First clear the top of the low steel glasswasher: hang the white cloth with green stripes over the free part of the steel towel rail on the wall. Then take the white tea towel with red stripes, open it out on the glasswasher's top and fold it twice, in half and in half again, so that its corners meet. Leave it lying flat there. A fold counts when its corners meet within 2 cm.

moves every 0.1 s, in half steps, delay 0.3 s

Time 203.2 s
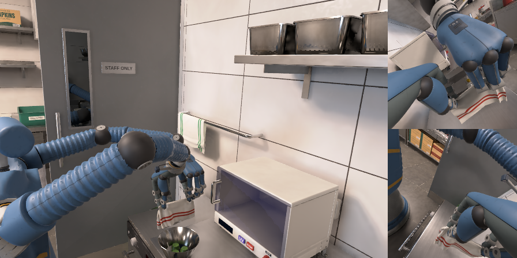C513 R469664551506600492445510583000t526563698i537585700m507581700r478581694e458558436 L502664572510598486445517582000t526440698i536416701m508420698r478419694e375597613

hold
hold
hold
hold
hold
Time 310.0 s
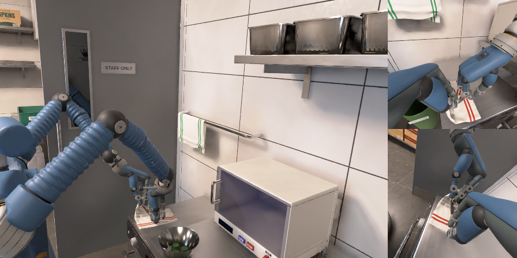C513 R457700575503599490469511594004t527560698i537590699m507590700r478591694e427554490 L436686596522586455415495448000t525438699i536417701m507419699r478419693e313557634

R500514498
R499508496
R501506496i500501501m500501500
R501502496i500502501
hold
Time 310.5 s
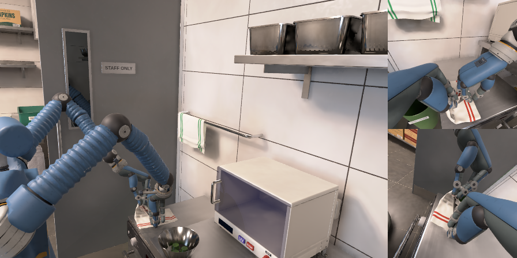C513 R457705575503599490469510594002t527560698i537588699m507589699r478591694e430556491 L436686596522586455415495448000t525438699i536417701m507419699r478419693e313557634

Ri500503502m500502501
Ri500504502
hold
Ri501505501
hold
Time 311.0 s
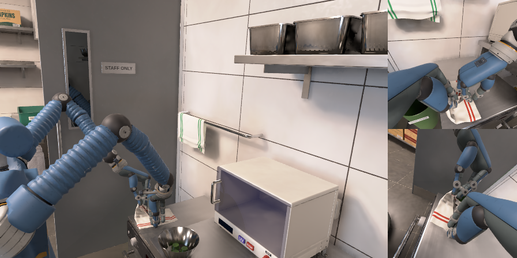C513 R457705575503599490469510594002t527560698i537587699m507590699r478591694e430556490 L436686596522586455414495448000t525438699i536417701m507419699r478419693e313557634

Ri501505501m499501500
hold
R502502491i500505502 L500496498500500502500
R507502486i500506502 L502498498503500504500
R518504478 L503498495507500505500
R529504472m501500500 L505502495512500508500
R537506462m501499500 L505502493514500509500
R542506457 L507504493516500511500
